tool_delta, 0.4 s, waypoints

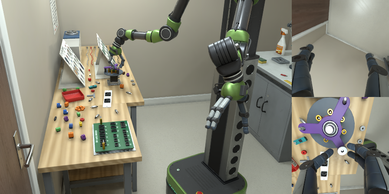R -204 702 1972, 7 100 2, 95 -7 32, 34, tips 0 -26 145, 12 25 147, -12 25 147. L 264 470 763, -15 88 -46, 87 33 35, 126, tips 0 75 145, 12 -74 147, -12 -74 147. Base. Camera 1654, 0 43 90, 100 -1 0

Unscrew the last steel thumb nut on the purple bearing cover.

R501500501500496552501t500500500i500500500m500500500 L500500500500500500500 B500500500
